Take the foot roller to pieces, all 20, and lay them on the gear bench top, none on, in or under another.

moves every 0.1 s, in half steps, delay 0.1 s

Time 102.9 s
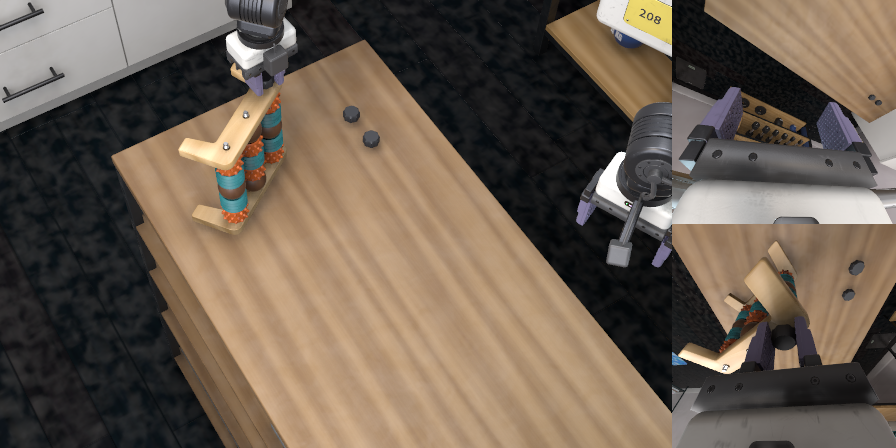C558 R474827523499600500574501567027e505785599 L592786428500600500419500558094e664775411

R500500498500388500500
R502500500500388500500
R502500500500388500500
R500500500502386500500e500494502
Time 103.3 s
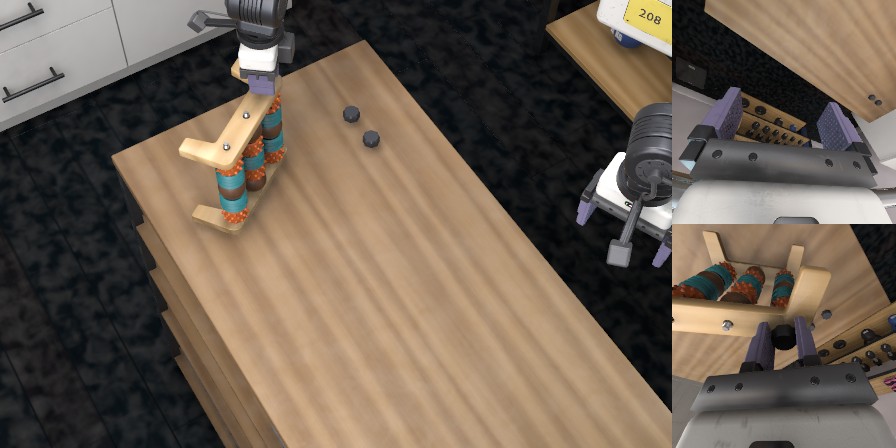C558 R474827523499600500502500600027e505786599 L592786428500600500419500558094e664775411

R500500500502386500500
R500500502500394500500
R500500502502434500500
R500500502502474500500
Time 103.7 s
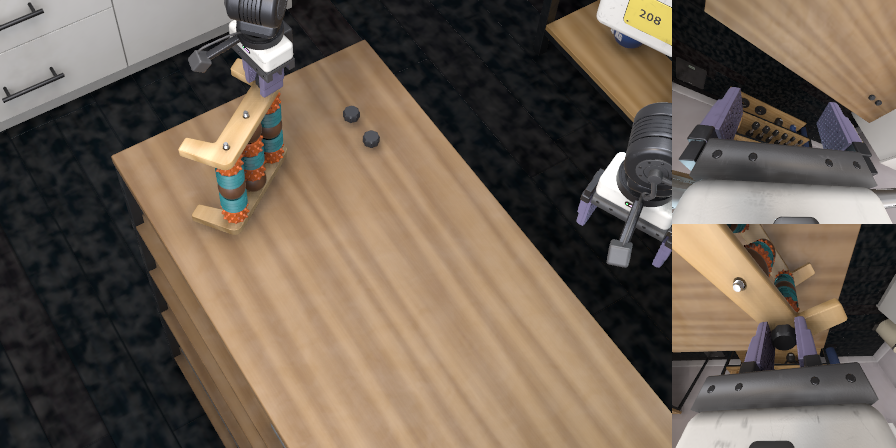C558 R474827523500600499432500574027e505785599 L592786428500600500419500558094e664775411

hold
hold
R500500502500500500514
R500500502500500500513
hold
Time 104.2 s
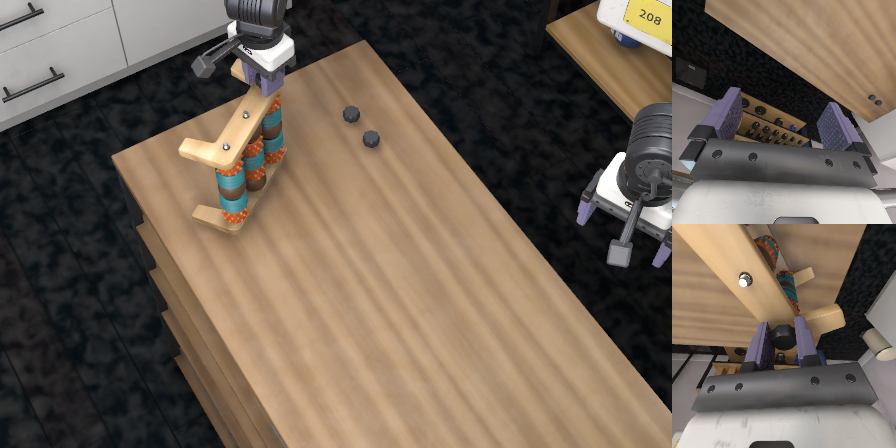C558 R474827523500600499429500570027e505785599 L592786428500600500419500558094e664775411

hold
R500500500500508500500
R500500500500546500500
R500500500500588500500
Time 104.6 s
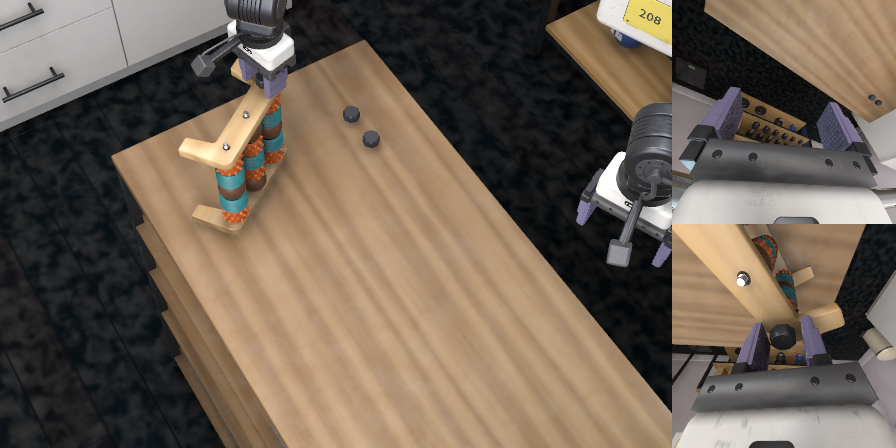C558 R474827523500600500430500571040e505785599 L592786428500600500419500558094e664775411

R500500500500608500500
R500500500500612500500
R500500500500612500500
R502500500500612500500e498494498
